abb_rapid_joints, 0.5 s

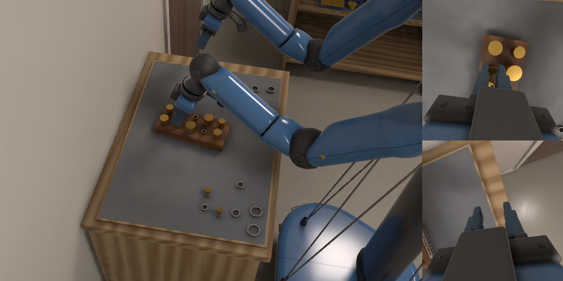R joints 16 25 97 3 -102 -6, 611 -358 114, 34 -5 -94, -16 -99 0, 40. L joints -28 33 77 -6 -92 17, 630 -48 78, 32 -5 -95, -16 -99 0, 17. Torso joints 697. Base. Camera 435 811 1070, 7 -62 -78, -99 -16 4
T_ROB_R: MoveAbsJ [16.1,24.7,97.2,2.7,-102.3,-6.0], vmax, fine, tool0;
T_ROB_R: g_MoveTo 39.8;
T_ROB_L: MoveAbsJ [-27.8,33.1,76.5,-5.9,-91.6,17.4], vmax, fine, tool0;
T_ROB_L: g_MoveTo 16.7;
Set_torso [697.5];
Set_base [0.0,0.0,0.0];

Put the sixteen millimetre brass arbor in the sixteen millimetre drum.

T_ROB_L: MoveAbsJ [-27.4,34.6,72.4,-5.0,-91.6,17.4], vmax, fine, tool0;
T_ROB_L: g_MoveTo 9.7;
Set_base [-0.1,0.2,0.0];
